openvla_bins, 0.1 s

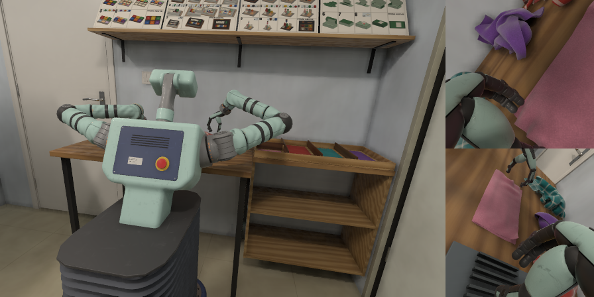R -46 -98 1184, -6 96 27, -87 -18 45, 35, tips 13 16 104, 17 63 105, 3 63 105. L -427 -50 1282, -5 96 29, -33 25 -91, 55, tips 12 -6 104, 18 -73 105, 4 -73 105. Base. Camera 1158, 6 -96 -27

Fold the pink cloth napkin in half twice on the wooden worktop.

128 128 128 128 128 128 111 128 128 128 128 128 128 128 128 128 128 129 129 129 116 124 178 128 128 128 128 127 128 128 128 128 128 128 128
